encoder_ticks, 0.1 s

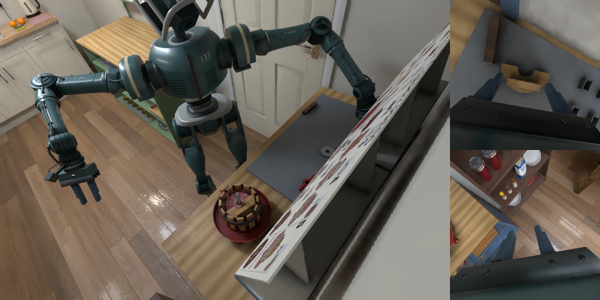R joints 41 105 -48 120 81 -54 33, 407 -469 1059, 49 -6 -87, -13 -99 0, 40. L joints 43 90 -76 78 79 -39 43, 368 677 873, 28 27 -92, 70 -71 0, 87. Torso joints 458. Base. Camera 924 -14 1701, -64 5 -76, 26 95 -16
2516,3239,1506,3409,2972,1439,2419,40,2535,3071,1185,2936,2951,1604,2533,87,458,0,0,2048

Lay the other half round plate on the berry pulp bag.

2516,3239,1506,3409,2972,1439,2419,40,2534,3066,1184,2929,2951,1607,2531,90,458,0,0,2048
